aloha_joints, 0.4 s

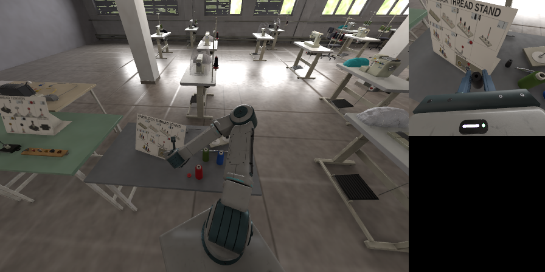R joints 47 70 68 136 35 -74 116, 569 29 209, 77 -12 -62, -15 -99 0, 25. Torso joints 613. Base. Head -27 44. Camera -3 113 868, 64 -33 -70, -46 -89 0
[0.828, 1.215, 1.182, 2.370, 0.610, -1.295, 2.024, 0.23, 0.613, 0.000, 0.000, 0.000, -0.473, 0.770]

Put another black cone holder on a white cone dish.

[1.015, 1.178, 1.174, 2.374, 0.648, -1.314, 2.069, 0.01, 0.613, 0.000, 0.000, 0.000, -0.472, 0.770]
